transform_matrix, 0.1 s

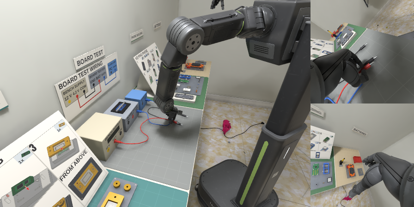R 560 -97 518, 0 0 -100, 100 0 0, 81, tips 13 -10 103, 18 89 104, 3 89 105, -11 90 102, -24 88 86. L 195 458 27, 0 0 -100, -59 81 0, 1, tips 15 -29 91, 15 -47 92, 6 -37 55, -8 -36 48, -18 -34 44. Base. Camera -430 884 596, 76 -39 -52, -47 -89 -1
right matrix: 0.001 1.000 -0.002 0.560 1.000 -0.001 -0.002 -0.097 -0.002 -0.002 -1.000 0.518; gripper: 0.081; thumb: 0.013 -0.010 0.103; index: 0.018 0.089 0.104; middle: 0.003 0.089 0.105; ring: -0.011 0.090 0.102; little: -0.024 0.088 0.086
left matrix: -0.806 -0.592 0.003 0.195 -0.592 0.806 0.003 0.458 -0.005 0.000 -1.000 0.027; gripper: 0.001; thumb: 0.015 -0.029 0.091; index: 0.015 -0.047 0.092; middle: 0.006 -0.037 0.055; ring: -0.008 -0.036 0.048; little: -0.018 -0.034 0.044
base: 0.000 0.000 0.000

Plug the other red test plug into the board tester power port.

right matrix: 0.001 1.000 -0.003 0.560 1.000 -0.001 -0.001 -0.097 -0.001 -0.003 -1.000 0.518
left matrix: -0.889 -0.458 -0.002 0.192 -0.458 0.889 -0.006 0.460 0.004 -0.004 -1.000 0.036; gripper: 0.000; thumb: 0.015 -0.032 0.090; index: 0.016 -0.043 0.090; little: -0.017 -0.034 0.044
